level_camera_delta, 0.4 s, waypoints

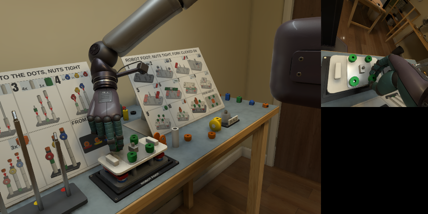R -124 250 486, 1 100 0, 14 0 -99, 13, tips 15 32 124, 24 59 124, 7 62 124, -10 40 61, -21 39 55. Base. Camera 329, -2 31 95, 100 6 0

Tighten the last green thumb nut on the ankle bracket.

R501500498501609500487t504524491i498491497m499488495r500501496l500501497 B500500500
